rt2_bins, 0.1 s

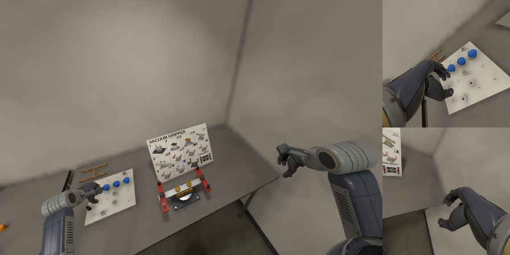R 393 -391 369, 0 0 -100, 92 -39 0, 44, tips 15 18 124, 24 76 125, 6 76 125, -10 40 66, -22 39 59. L 450 458 122, 2 1 -100, -94 -34 -2, 29, tips 15 -25 125, 24 -69 126, 7 -68 125, -10 -40 66, -21 -39 59. Base. Camera 119 -6 804, 79 -5 -61, -7 -100 0

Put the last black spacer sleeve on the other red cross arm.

0 128 128 128 128 128 128 138 128 128 128 128 128 128 128 128 128 128 128 128 128 128 128 125 143 122 128 129 128 179 128 128 128 128 128 128 128 128 128 128 128 128 128 128 128 128 128 128
